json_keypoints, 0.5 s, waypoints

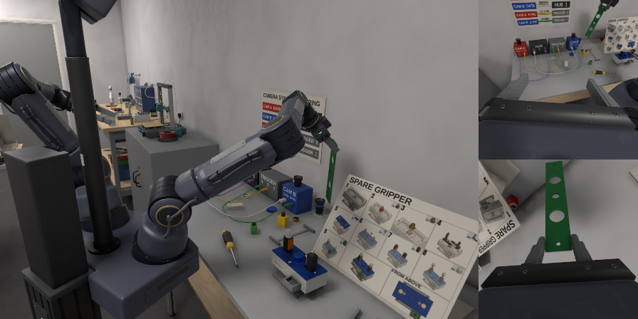R 636 -434 1208, 55 -45 -70, 77 60 22, 48. L 251 340 1284, 69 -58 -43, -66 -75 -5, 110. Base. Camera -445 -787 1497, 78 55 -30, 58 -81 0
{"right": {"points": [570.1, -379.2, 1291.9, 610.1, -453.9, 1200.4, 662.3, -413.4, 1215.3]}, "left": {"points": [167.5, 409.3, 1336.1, 208.0, 291.5, 1280.5, 293.4, 389.2, 1287.5]}, "base": [0.0, 0.0, 0.000]}

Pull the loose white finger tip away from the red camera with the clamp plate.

{"right": {"points": [596.8, -454.7, 1281.5, 641.6, -532.9, 1197.1, 680.5, -490.1, 1197.9]}, "left": {"points": [167.6, 409.4, 1336.0, 208.0, 291.6, 1280.3, 293.5, 389.2, 1287.5]}, "base": [0.1, -0.3, 0.000]}
